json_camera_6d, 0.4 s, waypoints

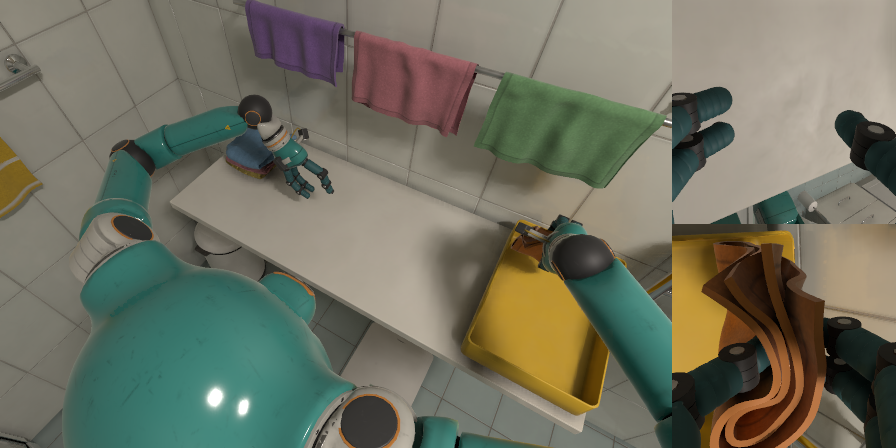R 424 35 744, 36 -6 93, 38 -90 -21, 7, tips 0 -11 144, 12 13 146, -12 13 146. L -46 -86 939, 54 66 53, 69 1 -72, 60, tips 0 39 146, 12 -38 147, -12 -38 147. Base. Camera 1667, -2 -61 -79
{"right": {"position": [0.424, 0.035, 0.744], "rotation": [-0.853, -0.425, 0.303, 0.375, -0.903, -0.209], "gripper": 0.007, "thumb": [0.000, -0.011, 0.144], "index": [0.012, 0.013, 0.146], "middle": [-0.012, 0.013, 0.146]}, "left": {"position": [-0.046, -0.086, 0.939], "rotation": [0.479, -0.756, 0.447, 0.691, 0.009, -0.723], "gripper": 0.060, "thumb": [0.000, 0.039, 0.146], "index": [0.012, -0.038, 0.147], "middle": [-0.012, -0.038, 0.147]}, "base": [0.000, 0.000, 0.000]}

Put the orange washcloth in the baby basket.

{"right": {"position": [0.519, 0.067, 0.748], "rotation": [-0.853, -0.408, 0.325, 0.356, -0.911, -0.210], "gripper": 0.000, "thumb": [0.000, 0.001, 0.139], "index": [0.012, 0.002, 0.141], "middle": [-0.012, 0.001, 0.141]}, "left": {"position": [-0.046, -0.086, 0.940], "rotation": [0.479, -0.754, 0.448, 0.691, 0.010, -0.722], "gripper": 0.060, "thumb": [0.000, 0.039, 0.146], "index": [0.012, -0.037, 0.147], "middle": [-0.012, -0.038, 0.147]}, "base": [0.000, 0.000, 0.000]}
